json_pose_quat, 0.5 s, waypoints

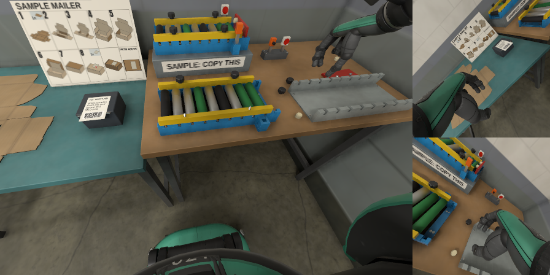R 502 -428 1020, -3 2 -100, 100 -6 -3, 40, tips 15 19 124, 24 74 125, 6 74 125, -10 41 66, -21 39 59. L 274 559 1064, 1 0 -100, -98 19 -1, 46, tips 15 -16 124, 24 -78 126, 7 -77 125, -10 -40 66, -22 -39 59. Base. Head -10 45. Camera 153 -14 1242, 57 -12 -82, -17 -98 3
{"right": {"position": [0.502, -0.428, 1.020], "rotation": [0.019, -0.728, -0.686, 0.003], "gripper": 0.040, "thumb": [0.015, 0.019, 0.124], "index": [0.024, 0.074, 0.125], "middle": [0.006, 0.074, 0.125], "ring": [-0.010, 0.041, 0.066], "little": [-0.021, 0.039, 0.059]}, "left": {"position": [0.274, 0.559, 1.064], "rotation": [0.003, -0.635, 0.773, -0.004], "gripper": 0.046, "thumb": [0.015, -0.016, 0.124], "index": [0.024, -0.078, 0.126], "middle": [0.007, -0.077, 0.125], "ring": [-0.010, -0.040, 0.066], "little": [-0.022, -0.039, 0.059]}, "base": [0.000, 0.000, 0.000], "head": [-0.174, 0.784]}

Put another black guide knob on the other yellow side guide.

{"right": {"position": [0.514, -0.470, 0.973], "rotation": [0.060, -0.670, -0.739, -0.024], "gripper": 0.041, "thumb": [0.015, 0.019, 0.125]}, "left": {"position": [0.274, 0.559, 1.063], "thumb": [0.015, -0.017, 0.124], "little": [-0.021, -0.039, 0.059]}, "head": [-0.177, 0.784]}
